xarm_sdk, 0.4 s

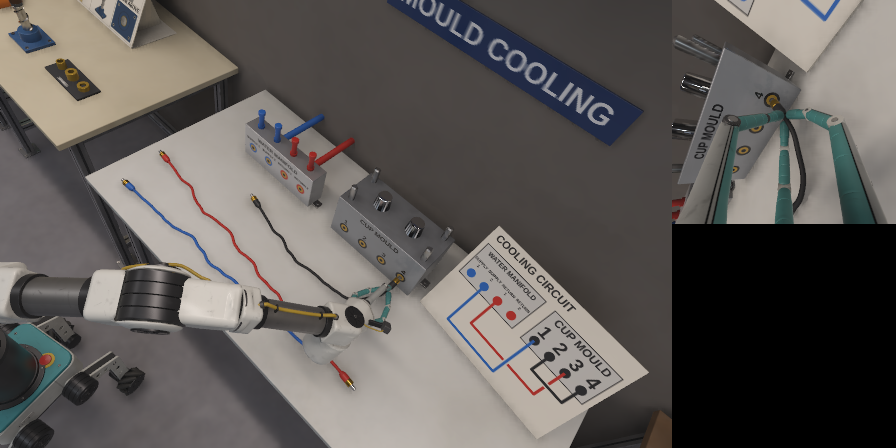R 646 -852 49, 87 -20 -44, -43 10 -90, 7, tips 0 -7 201, 9 6 201, -10 7 201. Base. Camera 63 -832 1030, 57 16 -81, 49 -85 18
arm.set_servo_cartesian([646.2, -851.5, 49.1, -116.2, -0.2, -103.1])
arm.set_gripper_position(34)
arm.move_thumb(0.0, -6.9, 200.6)
arm.move_index(8.6, 5.6, 200.6)
arm.move_middle(-10.2, 6.9, 200.7)
base.move(0.0, 0.0, 0.0)

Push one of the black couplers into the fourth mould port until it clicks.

arm.set_servo_cartesian([656.8, -855.4, 54.6, -116.3, -0.2, -103.0])
arm.set_gripper_position(0)
arm.move_thumb(0.0, 5.0, 196.1)
arm.move_index(-4.8, -2.8, 194.9)
arm.move_middle(3.0, -1.4, 195.0)
base.move(0.0, -0.1, 0.0)
